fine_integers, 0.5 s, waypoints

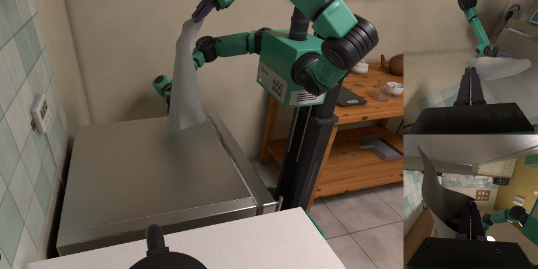R 451 75 125, -29 96 -2, -96 -29 0, 2. L 441 81 428, 27 -71 -65, -38 54 -75, 2. Camera 658 911 598, -23 -80 -55, -96 26 2
45129,7491,12532,-14399,10661,14166,186,44133,8136,42782,-7172,26819,-12716,240

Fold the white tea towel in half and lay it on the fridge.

45129,7491,12534,-14402,10653,14157,0,44143,8132,42786,-7149,26821,-12705,61
